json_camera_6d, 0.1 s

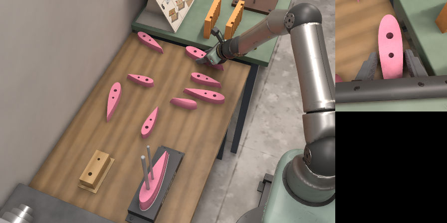R 147 -229 1650, -55 7 83, 61 -65 45, 51. Base. Camera 1985, -2 -58 -81
{"arm": {"position": [0.147, -0.229, 1.650], "rotation": [-0.572, -0.757, -0.316, 0.610, -0.651, 0.452], "gripper": 0.051}, "base": [0.000, 0.000, 0.000]}

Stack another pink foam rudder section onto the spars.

{"arm": {"position": [0.147, -0.230, 1.650], "rotation": [-0.572, -0.757, -0.316, 0.612, -0.650, 0.452], "gripper": 0.011}, "base": [0.000, 0.000, 0.000]}
